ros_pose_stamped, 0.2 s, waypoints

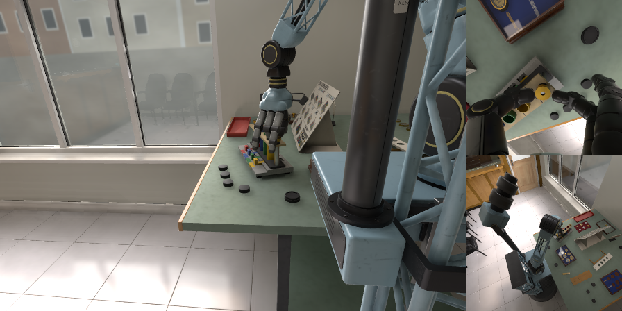R 485 303 145, 0 0 -100, -88 47 0, 29, tips 0 -29 158, 30 97 175, 0 24 160, -30 97 175. Base. Camera -404 338 441, 92 13 -38, 12 -99 -5
pose: {position: {x: 0.4846, y: 0.3029, z: 0.1447}, orientation: {x: -0.515, y: 0.857, z: 0.000, w: 0.002}}
gripper: {position: 0.0292}
thumb: {thumb_x: 0.0000, thumb_y: -0.0288, thumb_z: 0.1582}
index: {index_x: 0.0303, index_y: 0.0971, index_z: 0.1751}
middle: {middle_x: 0.0000, middle_y: 0.0237, middle_z: 0.1600}
ring: {ring_x: -0.0303, ring_y: 0.0968, ring_z: 0.1749}
base: {forward: 0.0000, left: 0.0000, turn_left: 0.000}

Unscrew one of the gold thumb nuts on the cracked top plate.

pose: {position: {x: 0.4854, y: 0.3037, z: 0.1445}, orientation: {x: -0.150, y: 0.989, z: 0.000, w: 0.002}}
gripper: {position: 0.0318}
thumb: {thumb_x: 0.0000, thumb_y: -0.0286, thumb_z: 0.1583}
index: {index_x: 0.0303, index_y: 0.1225, index_z: 0.1593}
middle: {middle_x: 0.0000, middle_y: 0.0256, middle_z: 0.1601}
ring: {ring_x: -0.0303, ring_y: 0.1206, ring_z: 0.1602}
